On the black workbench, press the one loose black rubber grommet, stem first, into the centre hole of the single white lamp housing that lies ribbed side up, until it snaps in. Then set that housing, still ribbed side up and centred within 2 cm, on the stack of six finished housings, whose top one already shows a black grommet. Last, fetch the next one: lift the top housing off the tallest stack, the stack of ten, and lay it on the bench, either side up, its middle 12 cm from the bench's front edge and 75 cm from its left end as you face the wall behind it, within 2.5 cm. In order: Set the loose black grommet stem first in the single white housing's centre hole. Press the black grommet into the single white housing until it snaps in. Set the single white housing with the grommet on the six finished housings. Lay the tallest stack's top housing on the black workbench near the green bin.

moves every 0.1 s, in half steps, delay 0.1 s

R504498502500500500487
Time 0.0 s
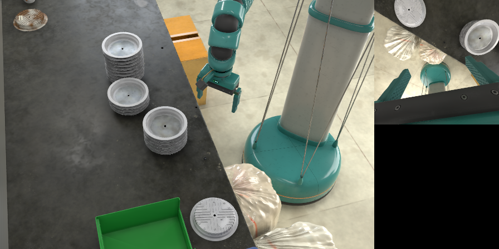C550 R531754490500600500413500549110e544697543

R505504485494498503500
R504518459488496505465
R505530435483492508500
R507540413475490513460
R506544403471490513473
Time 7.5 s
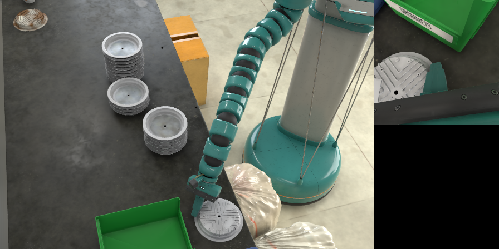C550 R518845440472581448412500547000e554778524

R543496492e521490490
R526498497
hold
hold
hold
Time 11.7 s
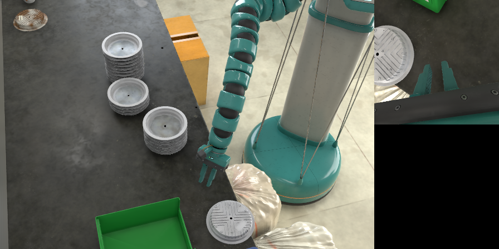C550 R524836468475588459415500552021e555750540

R512500714500512500500e429488551
R511508748e418488561
R512520760502514500500e414494563
R513534766e416500561
R513540768e416502561
R512544770e416504561
Re416504561
Re416504561
Re416504561
Re416504561
Re416504561
Re416504561
Re416504561
R502498502500500500500
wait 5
R504496500
R506494495
R511492491498498498500
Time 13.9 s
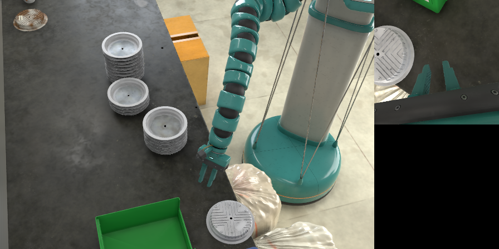C550 R525835467475588459415500552025e555750539

R516490484498496498500
R520486480498494498500
R525482473498494496500
R529476471496494496500
R531472467496494496500
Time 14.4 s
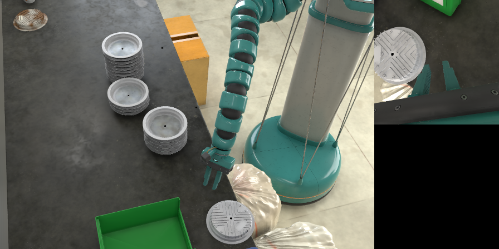C550 R530832461480587456412504548025e556750538

R532468463495492494500
R534466460493490495500
R534466460493490495500
R534460460493490493500
R530456461491490493500
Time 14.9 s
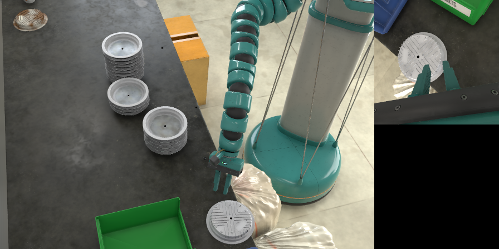C550 R539823450488586450409511540025e556750535

R526456463491490495500e495514492
R523456466491490495500e495518490
R517458472493492495500e493518491
R513456474494492497500e495518490
R508458479494492497500
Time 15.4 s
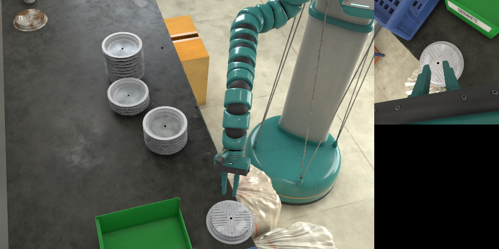C550 R544811442496583444407517532025e555754533

R498464484494494497500
R493468491494494499500
R490476499494494499500
R484482504
R479490510
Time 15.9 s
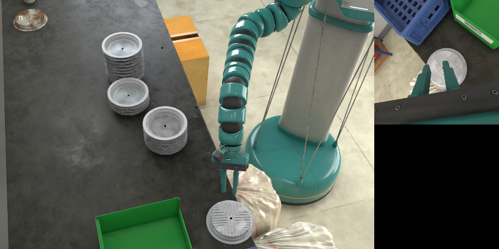C550 R541804440501580440406520526025e551755533

R475498515498502498500
R472508521496504496500
R468518525495508494500
R467526532497512494500
R468532537497514494500
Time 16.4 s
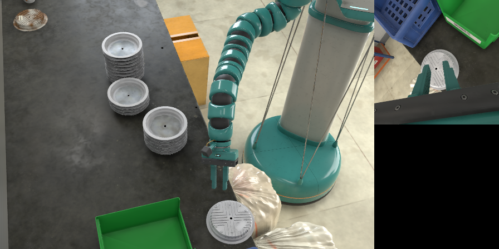C550 R532807445500578438408525531025e546761540

R468536543498516496500e555664484
R469540547500514498500e583684465
R459582575506520499500e586692479
R446636616512528503500e575700510
R452658638517528506500e570690535
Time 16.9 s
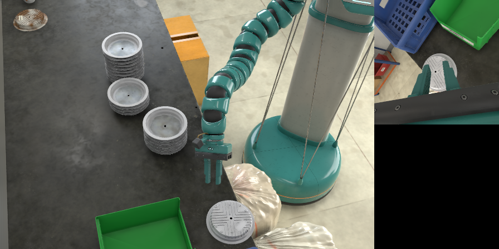C550 R526807450498575434412530536025e551779539

R467632632517524508500e559650544
R481578607513520509500
R495542573511514509500
R500532560511508509500
R498530561509506509500e491560533
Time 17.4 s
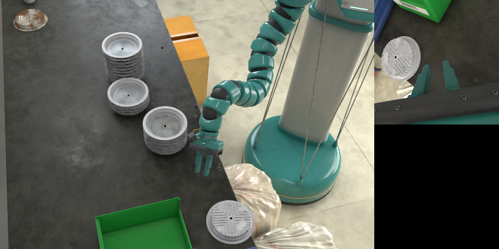C550 R522828474485580442417521551025e566801544

R502526558509506509500e471546567
R508526563509506511500e481542572
R515530567510504515500e503540568
R516522557509502513500
R514512543507500509500
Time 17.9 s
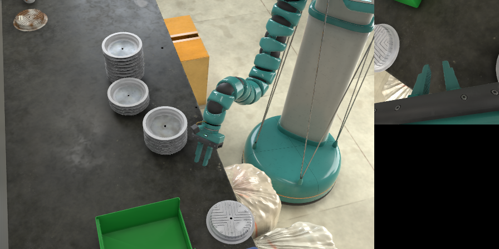C550 R522834490476582449418511556025e566811556

R514510535507500507500
R513506531505500508500
R511502529505500508500
R511502525505500506500
R512502519504500504500
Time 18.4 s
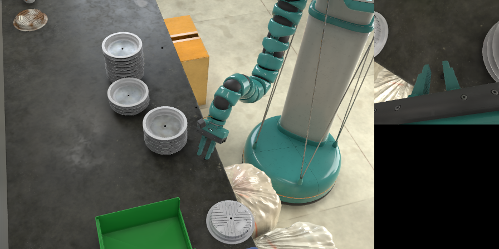C550 R524837499470583452418503557025e571816563

R509500513502500504500
R505498510502500504500
hold
hold
R502498500e497508494
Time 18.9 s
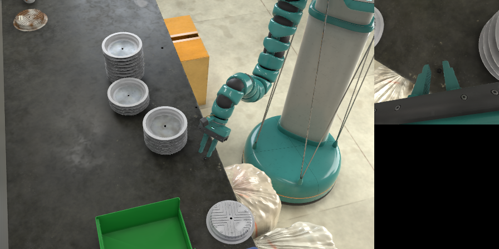C550 R525837501468583454418500557025e572817565

R502510502e500514500
R502522502
R502524502
R502524502
R502520502
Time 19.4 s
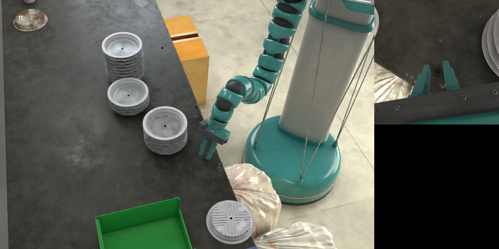C550 R525843502468583454418500557025e573821566

R502516502
hold
hold
R504498500500500500484
hold
hold
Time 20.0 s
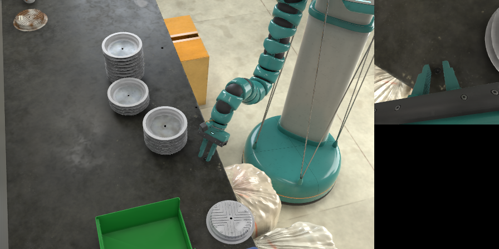C550 R525845502468583454418500557025e574822567

hold
hold
hold
R502482502500500500496e493500493
R502466502
R502462500
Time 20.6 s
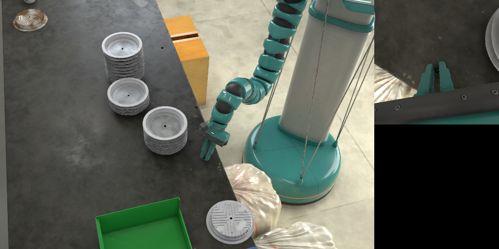C550 R526843502468583454418500557012e573822566

R500464498
R500478500
hold
hold
hold
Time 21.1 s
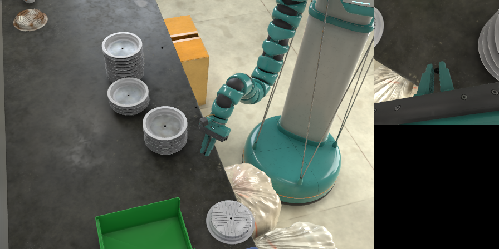C550 R525837502468583454418500557012e571819564

hold
R510486477
R517476452
R527476427500494502500
R531482410498490502500
R534490402498488500500
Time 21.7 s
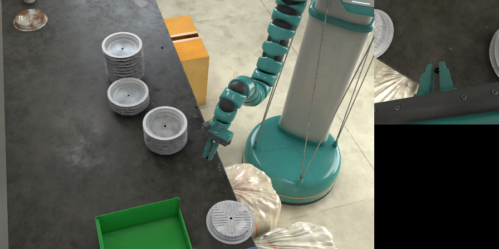C550 R529834490469583454416500555012e573813553

R534492400498488500500
R534494400498486500500
R536496400498486500500
R536494400496486502500
R538494400496486502500
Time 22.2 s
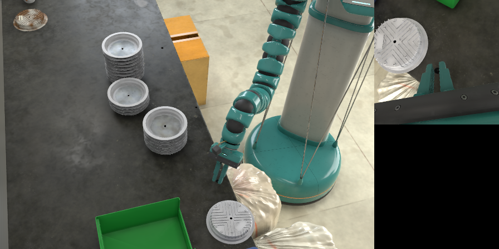C550 R536834466475584452411500546012e574806539

R536494400496486500500
R534494402496486500500
R532498416498488500500
R528500435498490500500
R516512462
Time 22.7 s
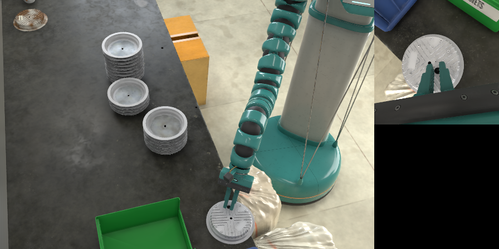C550 R545834438481584449406500535012e576791522

R509520485
R504520498498498500500
R504508498
hold
hold
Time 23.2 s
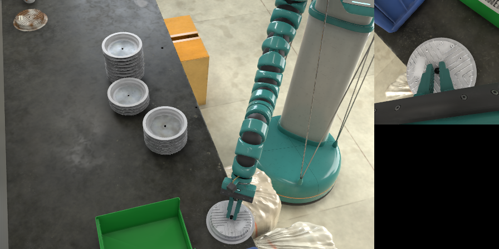C550 R546838434482583447405500532012e576791521

R502498502
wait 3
R500500500
hold
R500502500
R502504502
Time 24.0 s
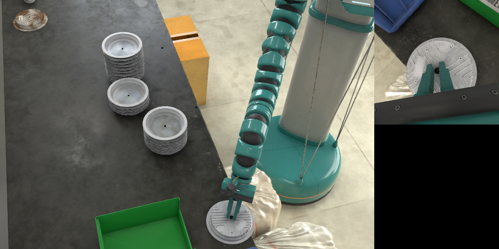C550 R546839434482583447405500532012e575792521

R502506502
R502506502
R502504500
hold
hold
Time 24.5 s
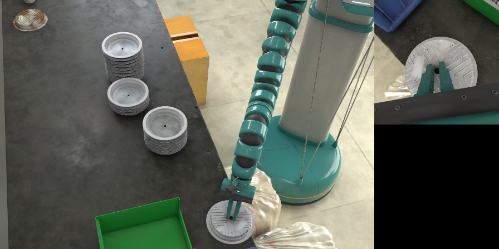C550 R546840434482583447405500532012e575792521

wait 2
R502500502
R502498502
hold
R502498500500500500514
R502498500500500500512
hold
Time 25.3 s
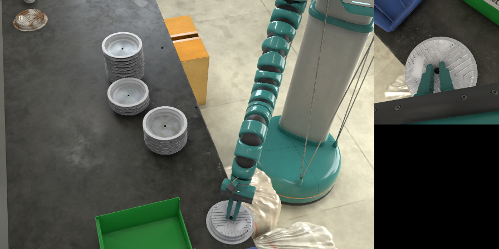C550 R546840434482583447405500532013e575792521

hold
R502496502
R502488502
R502480500
R502482498
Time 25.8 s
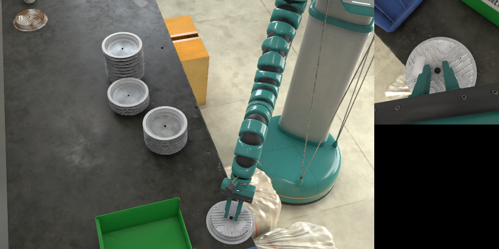C550 R546838434482583447405500532024e575791521

hold
R502496500500500500476
hold
hold
hold
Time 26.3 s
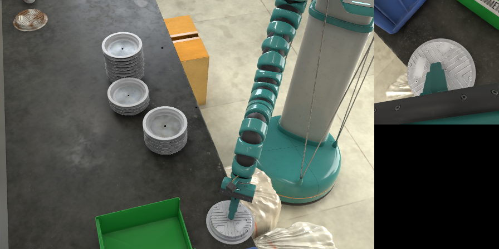C550 R546837434482583447405500532000e575790521

R502500500
R502508500
R502516502
R502520502
R502518502
hold
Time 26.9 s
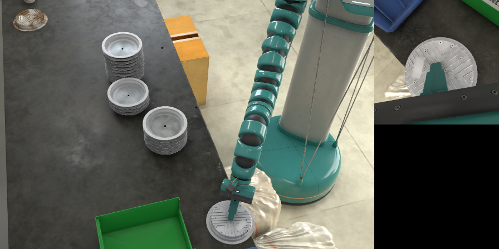C550 R546840434482583447405500532000e575792521

hold
hold
R504490504502500502500
R509472505503500506514
R517468510502496518508
R524480518503494528512
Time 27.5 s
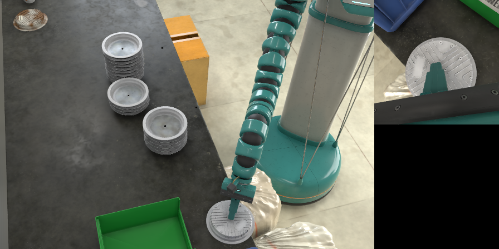C550 R547836435479583447405497532000e579793521

R529494523505494534500
R529494523506494538518
R530498523506494538500
R530494523506494538506
R530494523506494540500
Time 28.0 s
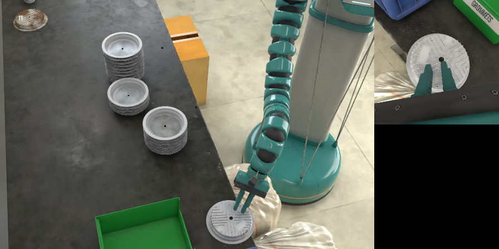C550 R553835440460576449408470526018e593802525

R530496523506494540506
R529496523504494540500
R528496521504494538506
R524496520506494538500
R524500516506492538504
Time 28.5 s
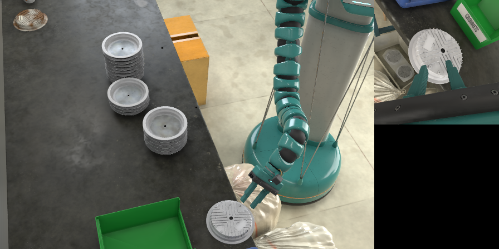C550 R561834447438560449425437517036e610814532

R518506514504494540500
R515508513504494540500
R513508511506494538500
R513508509506492536504
R509514507504492538500
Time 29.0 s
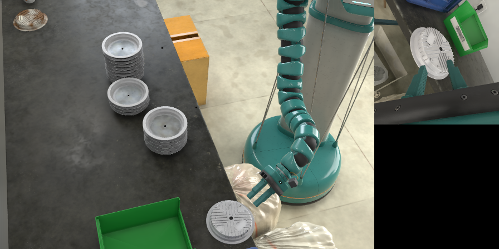C550 R566836449424538447450414509044e617824539

R507518507504494538500
R506516503504494536500
R506516503506492536503
R504518504506492536500
R504518502505492534500
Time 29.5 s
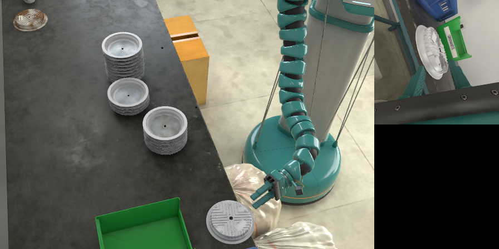C550 R567841451419513443482402503047e619832544

R502514500503494526500
R500510502502498518500
R502504502501498510500
R502502502500500504504
hold
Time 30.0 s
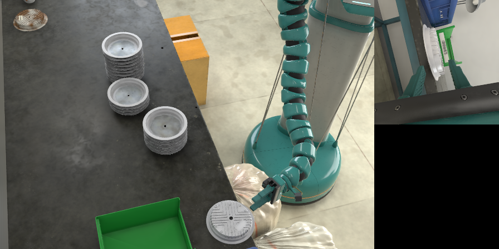C550 R567844451420500440500400500047e620835544

hold
hold
R500498500500500500497
hold
R502498502
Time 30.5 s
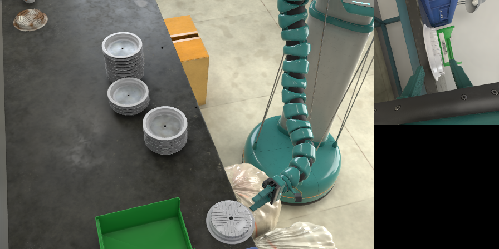C550 R567844450420500440500400500051e620834544

hold
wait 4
R500500502
hold
hold
hold
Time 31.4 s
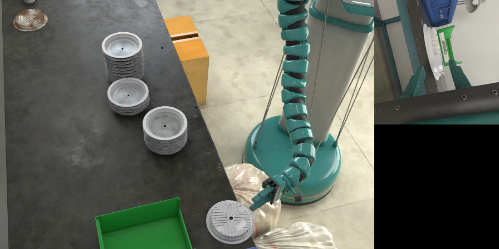C550 R567845451420500440500400500048e620834544

R489496493e491506493
R480498484
R476498480
R480498484
R480498486
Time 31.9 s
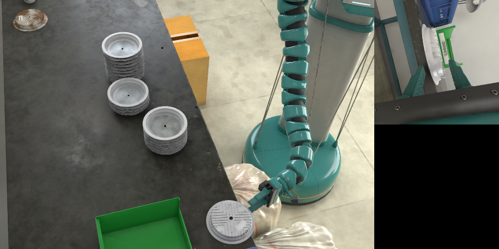C550 R562844447420499440501400500048e619833540

R480498486
R489496491
hold
R500500502
hold
R500500502502500500460
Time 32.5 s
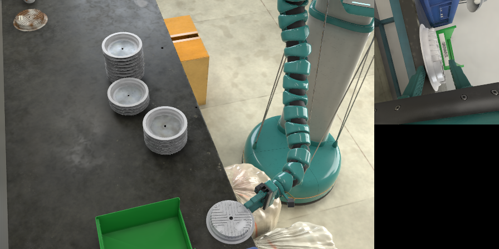C550 R559844445420500440500400500048e618830537

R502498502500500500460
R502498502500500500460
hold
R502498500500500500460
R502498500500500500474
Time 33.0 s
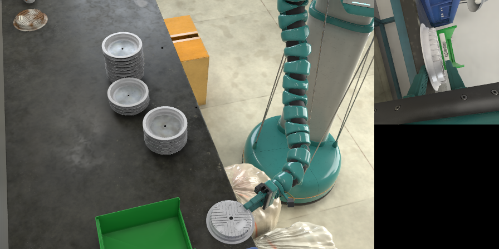C550 R559844445420500440500400500026e618830537

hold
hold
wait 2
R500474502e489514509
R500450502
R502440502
